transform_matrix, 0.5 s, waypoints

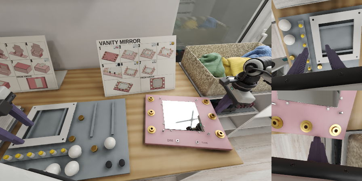R 563 -304 27, 0 1 -100, 99 15 0, 0. L 228 447 113, -1 0 -100, 94 35 -1, 56. Base. Camera 148 18 514, 67 16 -73, 23 -97 0
right matrix: -0.148 0.989 0.000 0.563 0.989 0.148 0.011 -0.304 0.011 0.001 -1.000 0.027; gripper: 0.000
left matrix: -0.352 0.936 -0.007 0.228 0.936 0.352 0.001 0.447 0.004 -0.006 -1.000 0.113; gripper: 0.056
base: 0.000 0.000 0.000

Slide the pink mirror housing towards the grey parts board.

right matrix: -0.151 0.988 -0.003 0.561 0.988 0.152 0.027 -0.287 0.027 0.001 -1.000 0.023; gripper: 0.003
left matrix: -0.352 0.936 -0.007 0.227 0.936 0.352 0.001 0.447 0.003 -0.006 -1.000 0.113
base: 0.000 0.000 -0.001
